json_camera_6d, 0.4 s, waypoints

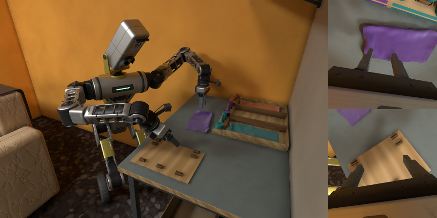R 17 121 829, 48 53 70, 64 33 -69, 100. L 233 -28 1200, 4 91 40, -46 38 -81, 46. Base. Camera 1321, -1 -90 -44
{"right": {"position": [0.017, 0.121, 0.829], "rotation": [0.602, -0.779, 0.178, 0.637, 0.333, -0.695], "gripper": 0.100}, "left": {"position": [0.233, -0.028, 1.200], "rotation": [0.889, 0.148, -0.433, -0.455, 0.375, -0.807], "gripper": 0.046}, "base": [0.000, 0.000, 0.000]}

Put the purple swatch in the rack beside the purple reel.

{"right": {"position": [0.017, 0.121, 0.829], "rotation": [0.602, -0.778, 0.178, 0.637, 0.334, -0.695], "gripper": 0.100}, "left": {"position": [0.254, -0.034, 1.231], "rotation": [0.880, 0.152, -0.449, -0.473, 0.341, -0.812], "gripper": 0.046}, "base": [0.000, 0.000, -0.001]}
